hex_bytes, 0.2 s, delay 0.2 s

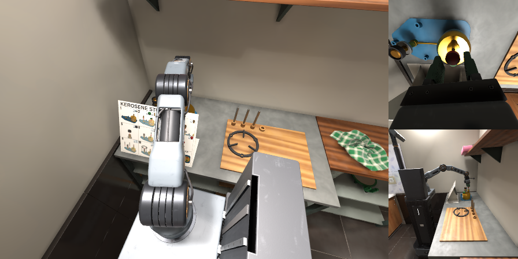R -52 610 757, 1 99 17, 100 0 -5, 42. Base. Head -75 52. Camera 836, 0 79 61, 100 0 0

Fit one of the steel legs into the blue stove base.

7E98817918008008008CD800800800800800
